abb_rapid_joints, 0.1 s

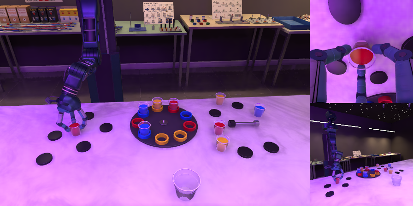R joints 5 21 85 -26 -75 -138, 544 -89 49, 0 0 -100, -68 73 0, 47, tips 0 -31 152, 28 16 152, -28 16 152. Torso joints 813. Base. Camera 1371 156 671, -83 11 -54, 13 99 0
MoveAbsJ [5.2,21.1,84.8,-26.2,-75.2,-138.4], vmax, fine, tool0;
g_MoveTo 47.0;
Set_thumb [0.0,-31.2,152.2];
Set_index [27.9,16.1,152.3];
Set_middle [-27.7,16.0,152.1];
Set_torso [813.2];
Set_base [0.0,0.0,0.0];

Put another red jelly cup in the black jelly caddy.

g_MoveTo 30.8;
Set_thumb [0.0,-26.3,150.9];
Set_index [21.8,12.3,150.6];
Set_middle [-21.6,12.7,150.4];
Set_base [0.2,0.0,0.0];
